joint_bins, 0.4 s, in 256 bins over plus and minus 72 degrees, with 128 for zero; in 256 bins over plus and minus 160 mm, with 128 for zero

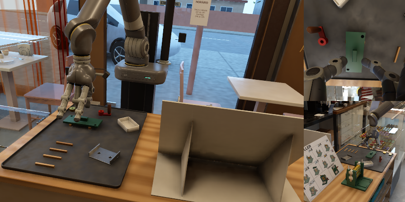R joints 15 23 4 110 -16 55 -25, 554 -100 87, 1 1 -100, 100 -1 1, 33, tips 0 -29 175, 30 122 159, 0 27 178, -30 125 157. Torso joints 755. Base. Camera 1291 245 464, -91 -10 -39, -14 99 9

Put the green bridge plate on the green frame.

129 129 128 127 128 128 127 56 128 128 128 128 128 128 128 128 128 128 128 128 128 128 128 128
